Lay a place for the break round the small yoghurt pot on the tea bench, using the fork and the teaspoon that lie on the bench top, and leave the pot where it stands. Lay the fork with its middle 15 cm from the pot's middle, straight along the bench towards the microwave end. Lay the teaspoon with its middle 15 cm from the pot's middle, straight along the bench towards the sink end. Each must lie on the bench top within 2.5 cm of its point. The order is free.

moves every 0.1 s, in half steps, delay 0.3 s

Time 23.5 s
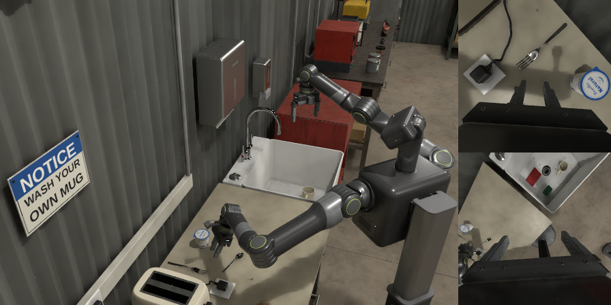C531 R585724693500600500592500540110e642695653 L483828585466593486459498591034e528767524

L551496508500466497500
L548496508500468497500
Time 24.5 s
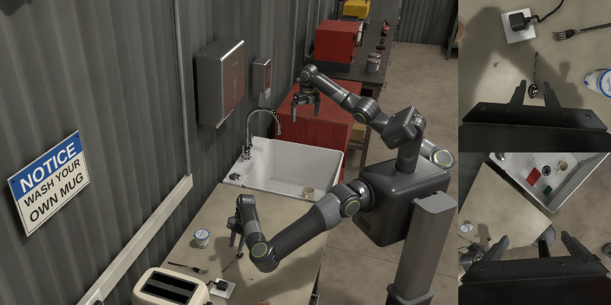C531 R585724693500600500592500540110e642695653 L504827590479594475423500563034e531780532

hold
L499516493
L496536490500502500500
L494548489501504499500
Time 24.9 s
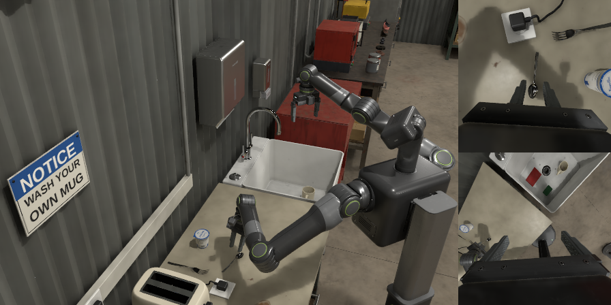C531 R585724693500600500592500540110e642695653 L504827590479594474423500563034e531781532

L493548490500506500500
L496544490
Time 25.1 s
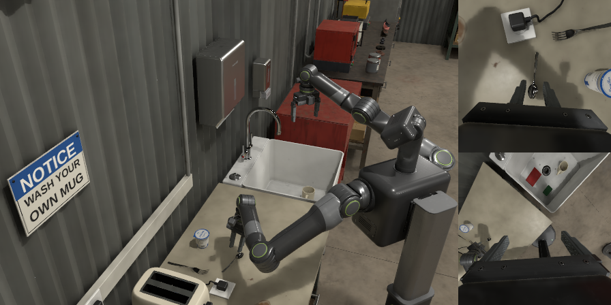C531 R585724693500600500592500540110e642695653 L503829589479594474423500563034e532783531

L497536492501502501472
L499526493
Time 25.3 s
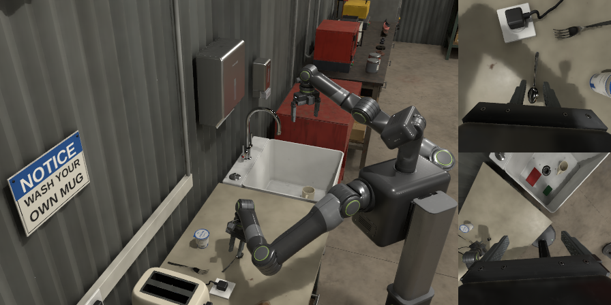C531 R585724693500600500592500540110e642695653 L503834588479595475424500564034e533784531

L499516496
L501506499
